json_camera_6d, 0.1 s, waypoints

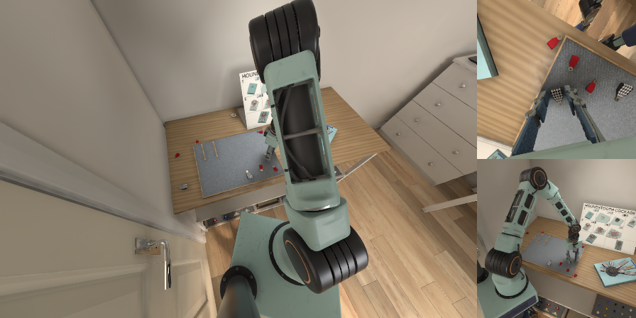R 164 -27 827, 0 52 86, -51 74 -45, 40. Base. Camera 730, 0 -52 -86
{"arm": {"position": [0.164, -0.027, 0.827], "rotation": [0.861, 0.437, -0.261, -0.509, 0.736, -0.446], "gripper": 0.040}, "base": [0.000, 0.000, 0.000]}

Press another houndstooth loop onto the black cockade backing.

{"arm": {"position": [0.164, -0.026, 0.828], "rotation": [0.860, 0.435, -0.266, -0.510, 0.737, -0.444], "gripper": 0.040}, "base": [0.000, -0.001, 0.000]}
